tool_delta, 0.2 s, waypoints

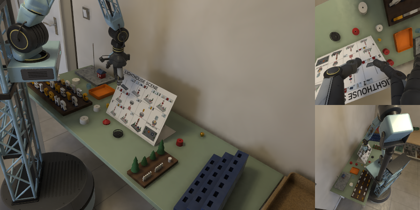R -173 694 1336, -3 99 10, -37 -10 92, 31, tips 0 -29 176, 30 125 157, 0 26 178, -30 125 157. Base. Camera 951, 4 54 84, 100 -8 0

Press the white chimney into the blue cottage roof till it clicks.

R491437501501499505501t500500500i500500500m500500500r500500500 B500500500
